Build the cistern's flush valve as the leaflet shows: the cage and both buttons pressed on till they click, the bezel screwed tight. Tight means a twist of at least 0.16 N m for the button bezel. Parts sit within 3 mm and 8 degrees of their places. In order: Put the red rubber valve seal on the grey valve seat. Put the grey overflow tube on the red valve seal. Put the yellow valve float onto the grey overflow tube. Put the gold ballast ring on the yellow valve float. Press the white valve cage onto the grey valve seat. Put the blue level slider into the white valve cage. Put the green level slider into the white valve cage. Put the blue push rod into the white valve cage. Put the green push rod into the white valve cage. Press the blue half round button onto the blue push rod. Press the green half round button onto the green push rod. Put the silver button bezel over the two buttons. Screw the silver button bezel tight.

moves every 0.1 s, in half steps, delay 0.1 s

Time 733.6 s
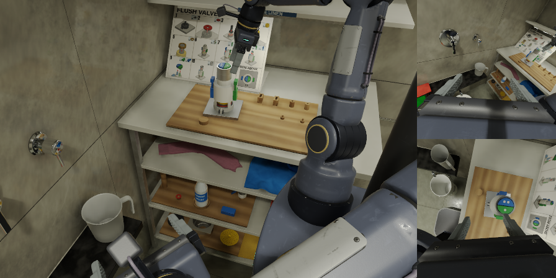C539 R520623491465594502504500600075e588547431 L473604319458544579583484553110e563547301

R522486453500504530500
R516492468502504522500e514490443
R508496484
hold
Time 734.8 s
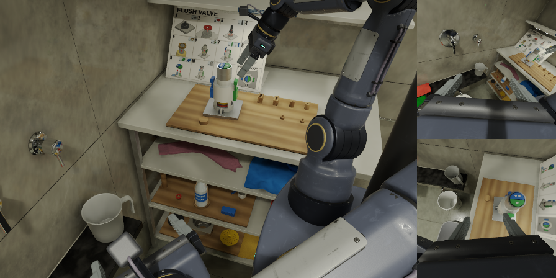C539 R523621484451587503506500600075e592545419 L473604319458544580583484553110e563547301

hold
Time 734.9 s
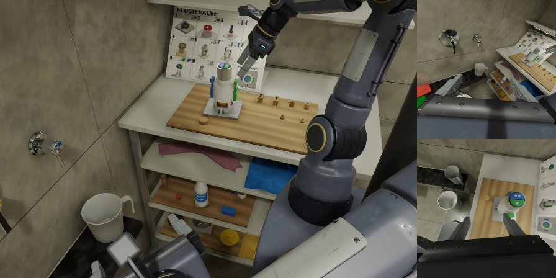C539 R523621484451587503506500600075e592545419 L473604319458544580583484553110e563547301

R500500500
done
